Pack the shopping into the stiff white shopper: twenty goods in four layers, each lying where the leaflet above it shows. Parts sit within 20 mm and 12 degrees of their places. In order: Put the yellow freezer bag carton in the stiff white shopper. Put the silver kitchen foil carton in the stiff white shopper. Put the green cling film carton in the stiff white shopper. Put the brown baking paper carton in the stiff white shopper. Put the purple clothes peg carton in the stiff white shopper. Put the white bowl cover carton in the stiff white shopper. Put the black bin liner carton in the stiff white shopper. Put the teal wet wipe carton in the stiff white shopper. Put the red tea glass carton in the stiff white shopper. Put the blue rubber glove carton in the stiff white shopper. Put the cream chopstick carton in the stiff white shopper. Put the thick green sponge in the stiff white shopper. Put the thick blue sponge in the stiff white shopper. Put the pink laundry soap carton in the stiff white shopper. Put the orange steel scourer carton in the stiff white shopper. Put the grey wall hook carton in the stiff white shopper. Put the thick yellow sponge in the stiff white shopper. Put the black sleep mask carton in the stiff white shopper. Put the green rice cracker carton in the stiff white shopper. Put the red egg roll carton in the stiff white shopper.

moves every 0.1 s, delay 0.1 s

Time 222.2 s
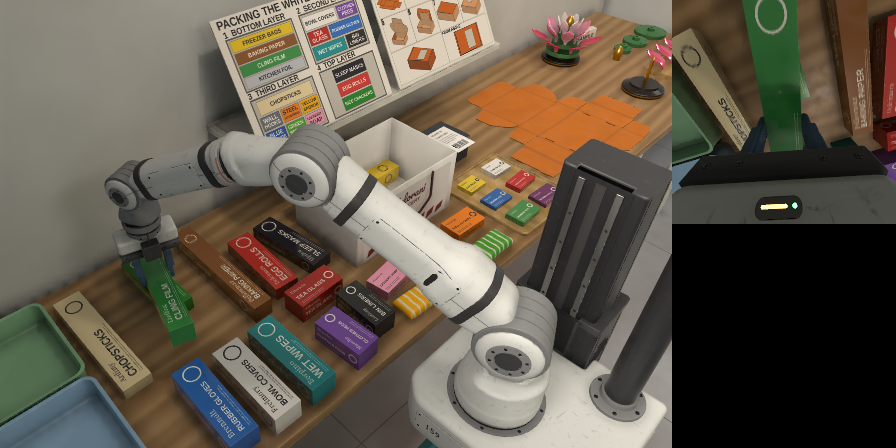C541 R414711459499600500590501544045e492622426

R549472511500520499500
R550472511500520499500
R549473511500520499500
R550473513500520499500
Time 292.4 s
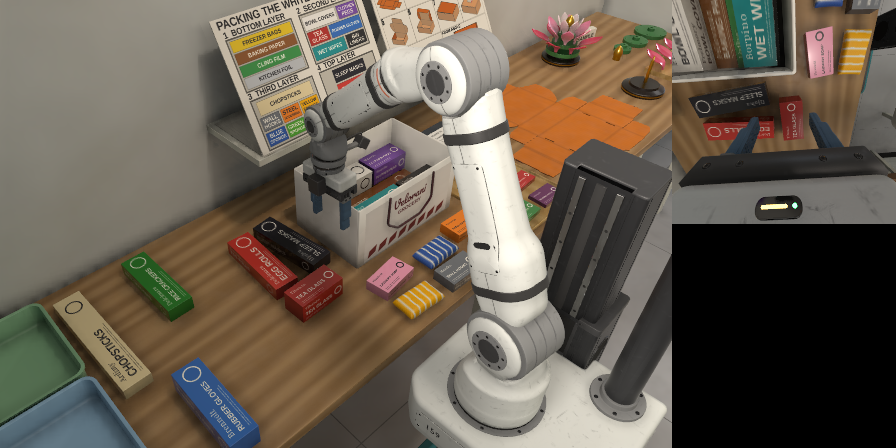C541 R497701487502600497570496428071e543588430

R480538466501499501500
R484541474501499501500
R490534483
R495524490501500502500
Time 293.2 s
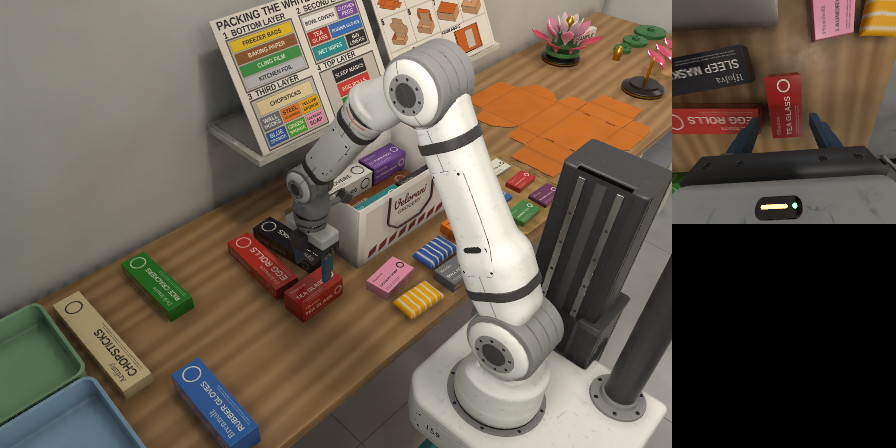C541 R489721473500600500571500429071e532592431

hold
R501509500
R501520500
R501529499500500499500
R500531499
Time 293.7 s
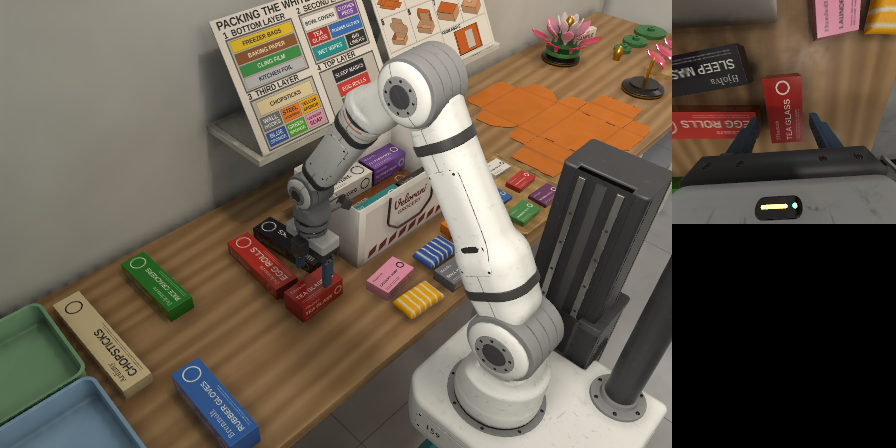C541 R489726473500600500571500429071e530593432

R501528499
R501521500
R500511500
R500504500
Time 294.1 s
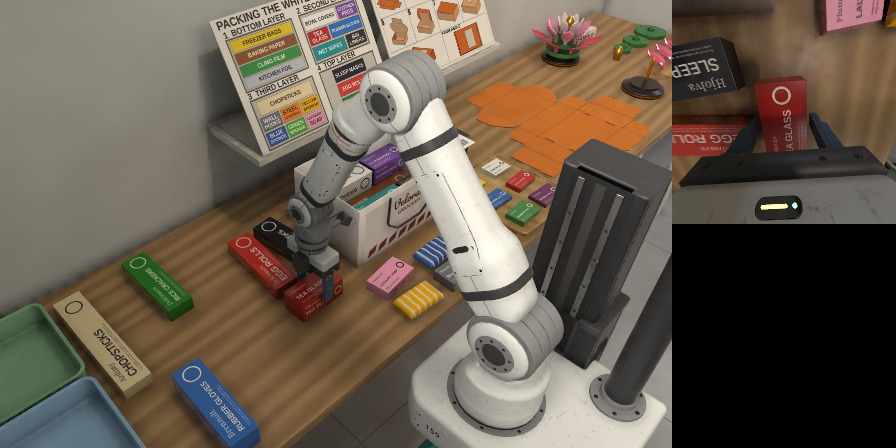C541 R489736472500600500571500429071e525599438

hold
R500500500500500500481
hold
hold
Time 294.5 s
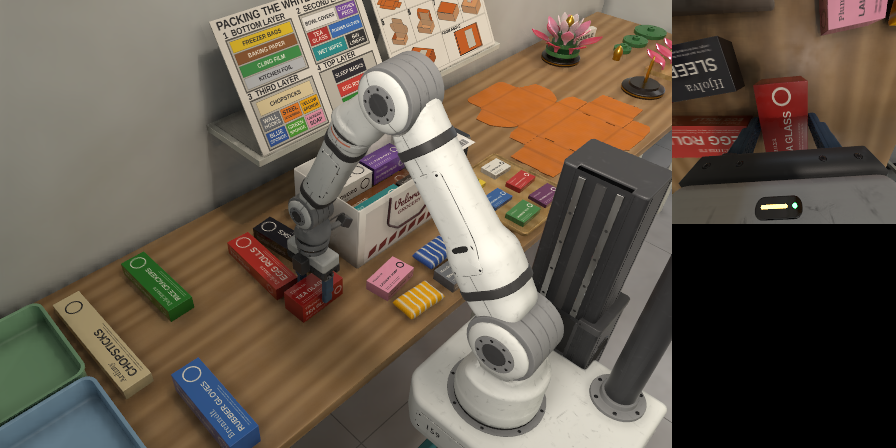C541 R489737472500600500571500429063e524599438

hold
R500498500
R500491500500500500492
R500482500
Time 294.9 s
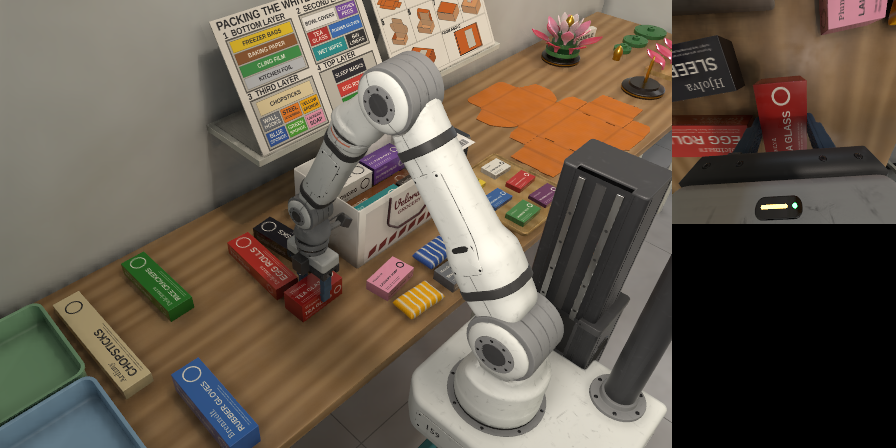C541 R489737472500600500571500429058e524599438

R500469500
R500460500
R500463500
R500473500
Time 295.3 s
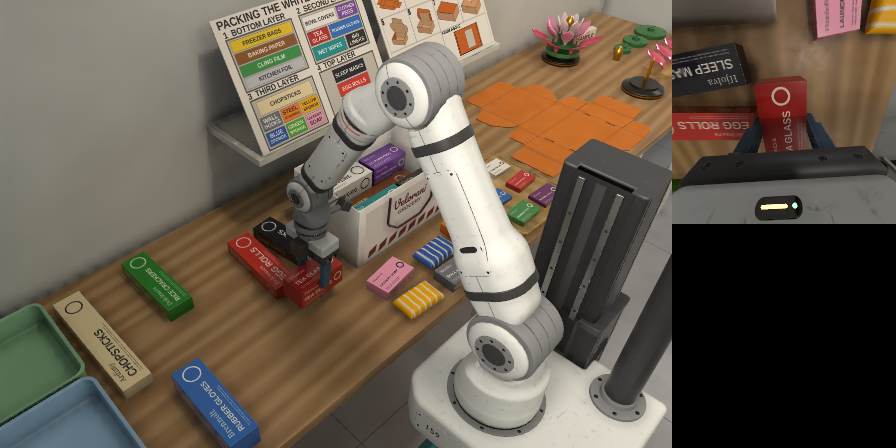C541 R489722472500600500571500429058e532592431

R500487501
R500495501
R500499500
hold
hold
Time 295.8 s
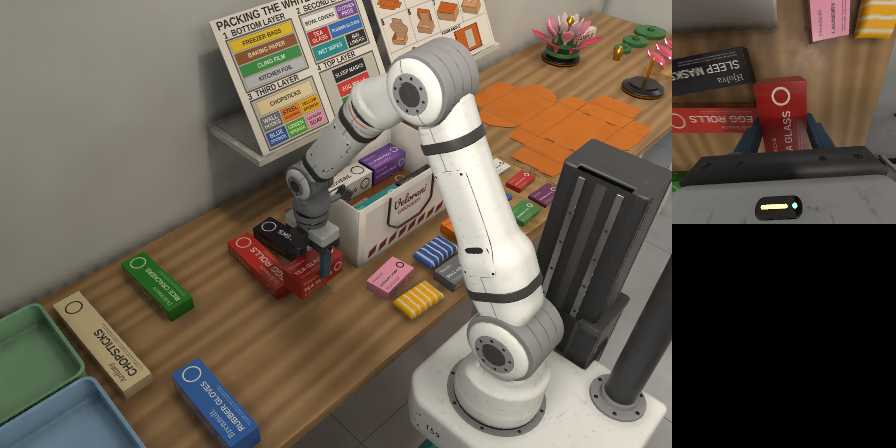C541 R489719472500600500571500429058e533591429

R501491504
R502480509
R504465516500501500500
R506457521
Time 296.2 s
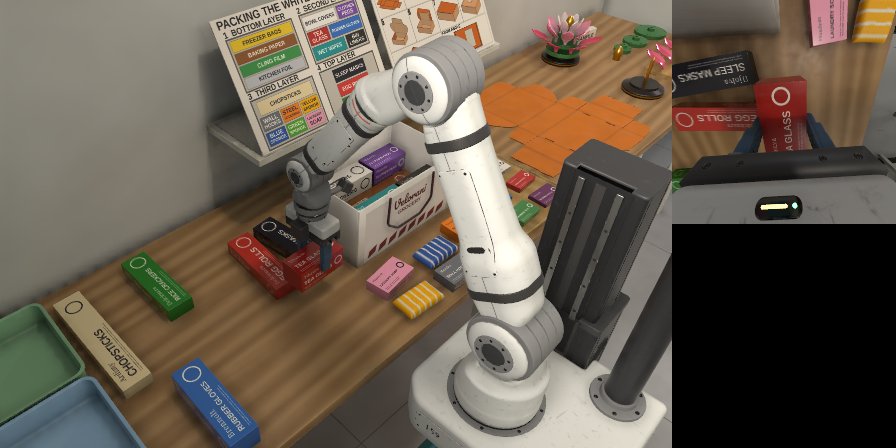C541 R490714475500600500571500429058e535590429

R508452527
R509453531
R510456537500501500500
R512461541
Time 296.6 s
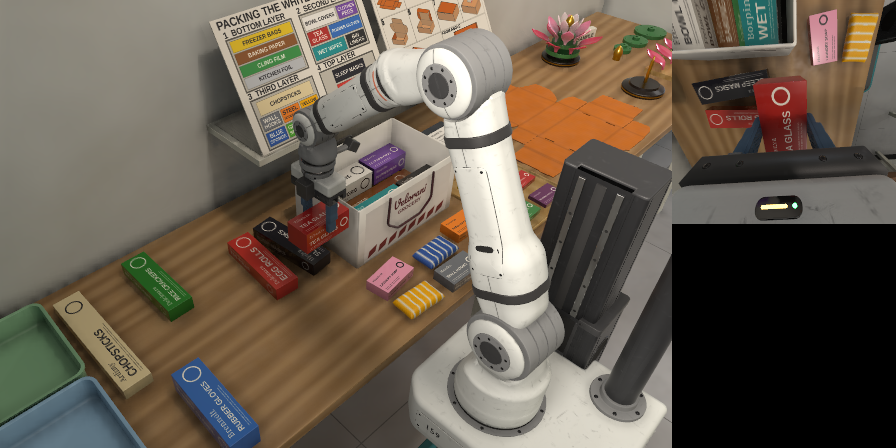C541 R493695486500600500570500429058e542586426

R513469546500501500500
R514477549
R515486553
R516494554501501500500
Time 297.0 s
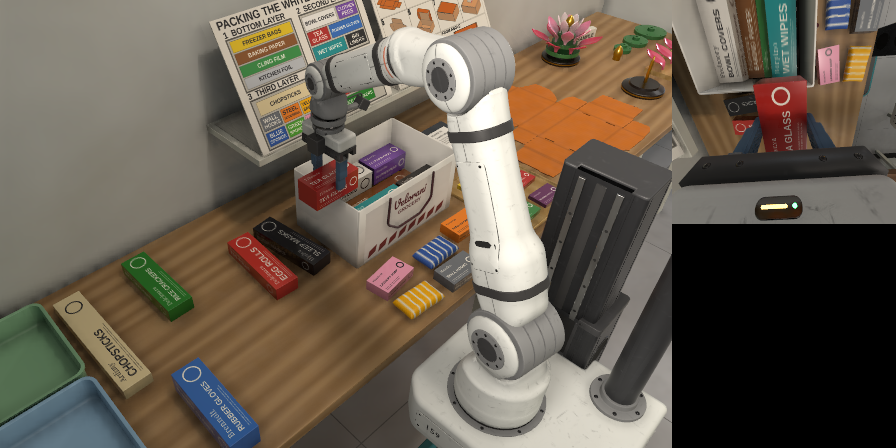C541 R498683504500600499569500428058e545588431

R516504554
R515510551
R512512540
R508509526500501500500
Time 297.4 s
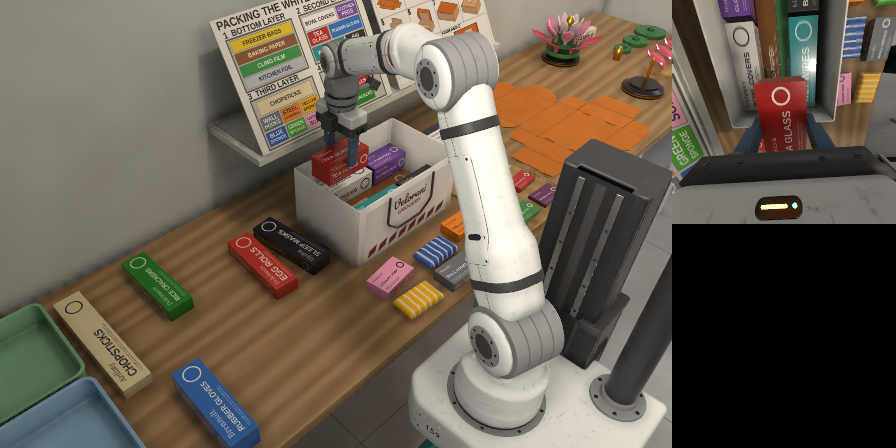C541 R505685525500600500569500427058e544595445

R504505513
R501502506
hold
hold
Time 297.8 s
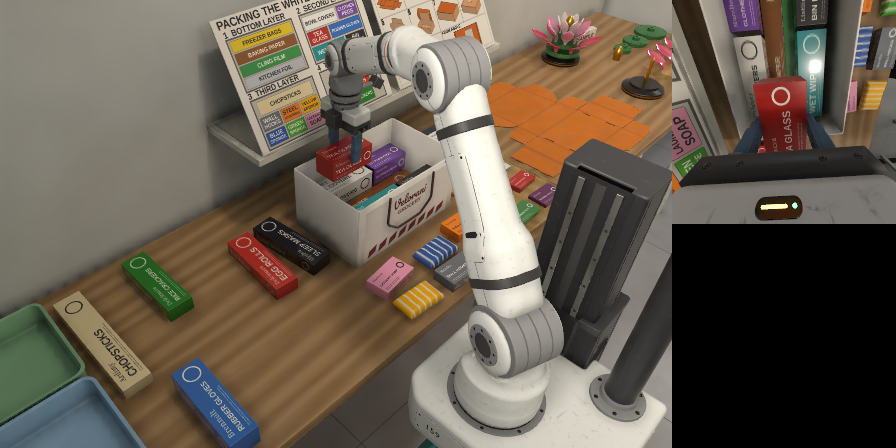C541 R506687531500600499568500427058e543599451

hold
R500510500
R500522500
R501539500
R500548500
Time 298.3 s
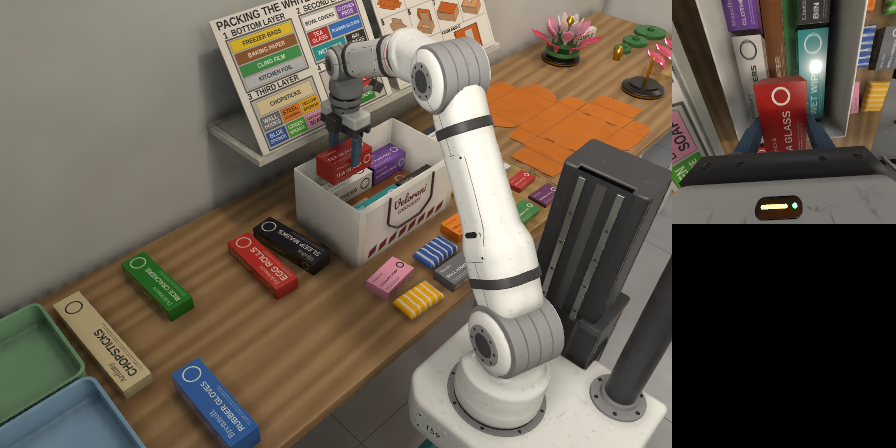C541 R507691531500600500568500427058e543600452

R500550499
R500546498
R503535496
R506524494
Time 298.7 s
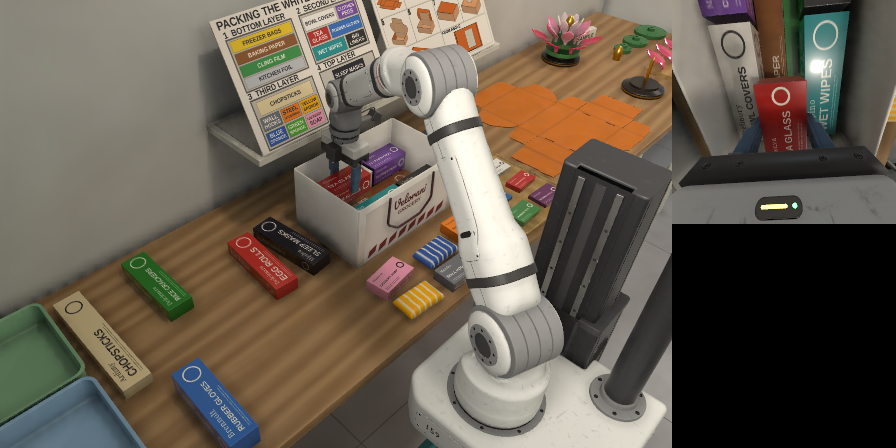C541 R507710531500600499568499427058e540605458

R510511490
R512503487
R510499489
hold
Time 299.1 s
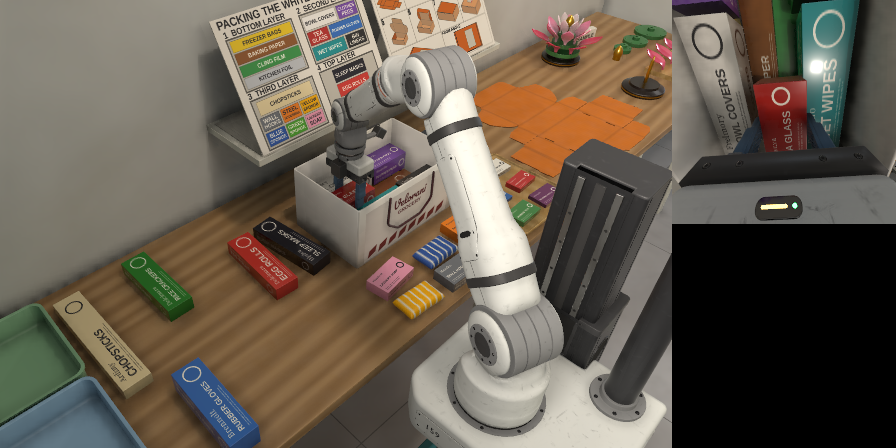C541 R510717527500600500568500427058e541605458

R495497504
R489497511
R491504510
R497514504
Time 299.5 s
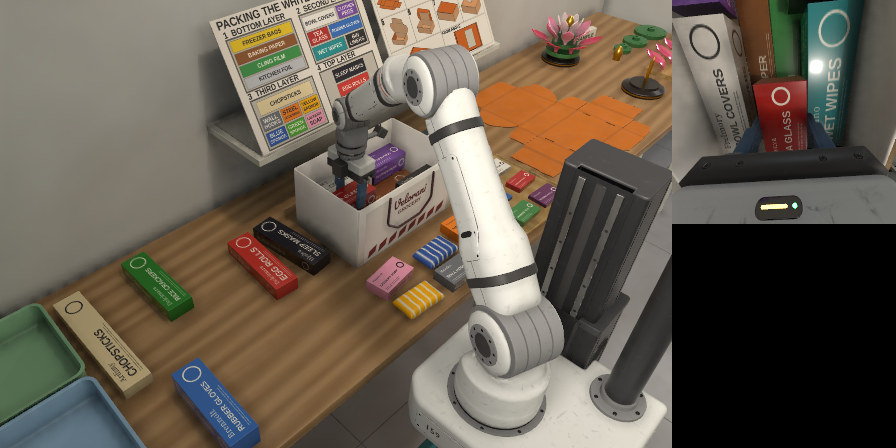C541 R509716528500600500568500427058e541605458

R500519500
R500518499
R500513499
R500506500
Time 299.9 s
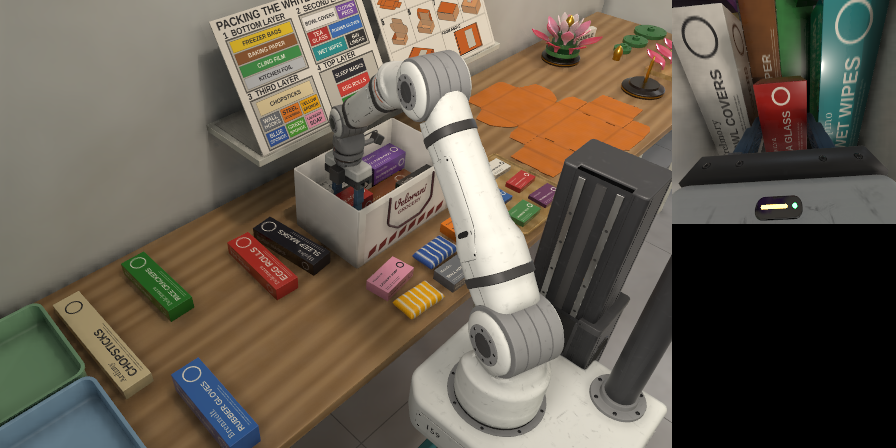C541 R508723529500600499568500427058e539609461

hold
hold
R500502500500500500514
R500502500500500500507
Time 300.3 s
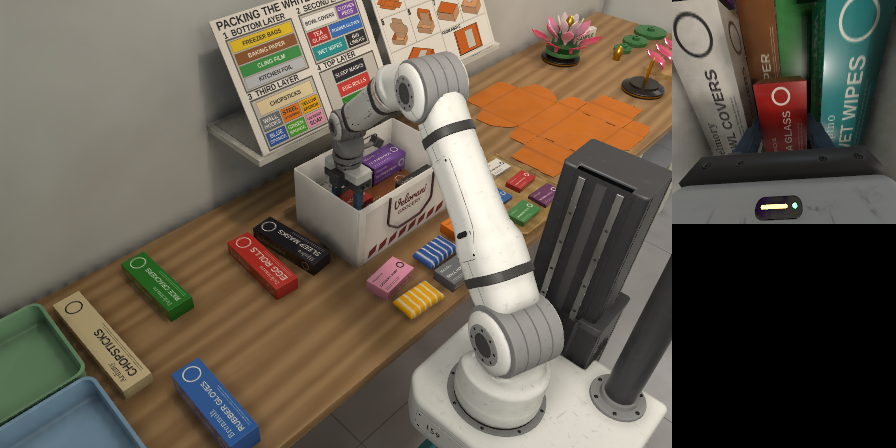C541 R508724529500600500568500426058e539610462

hold
hold
hold
hold
R500494500
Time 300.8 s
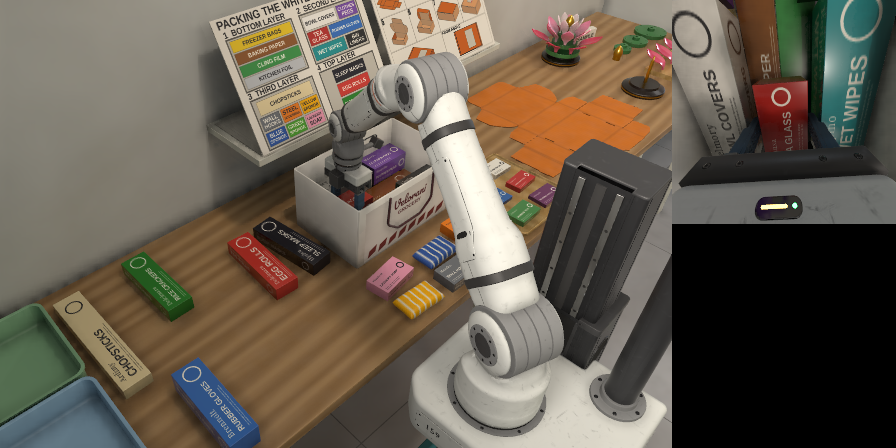C541 R508725529500600500568500426065e539610462

R500485500
R500471500
R500459500
R497451495500498500500
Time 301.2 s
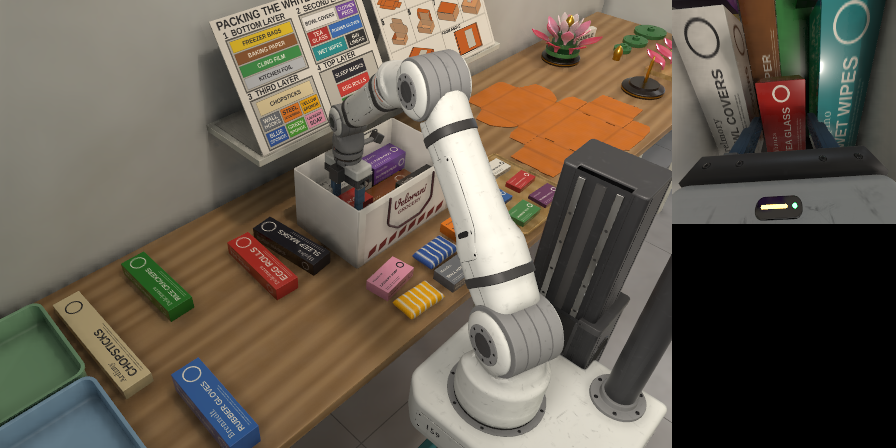C541 R508719529500600500568500426065e540607460

R493447488500495500500
R487454475500491500507
R481466461500487500500
R476481451500484500500
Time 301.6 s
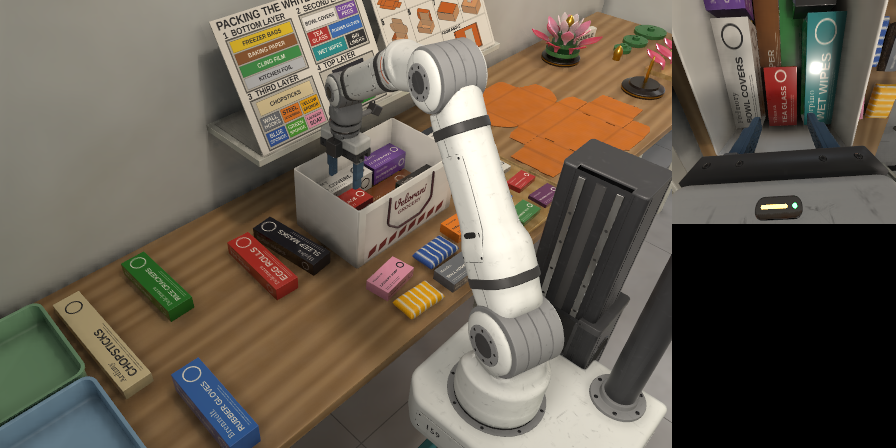C541 R506699524500600500572500431065e542598450

R474492447499482500500
R473499446499482500500
R473501445499481500500
R473502444500481500500
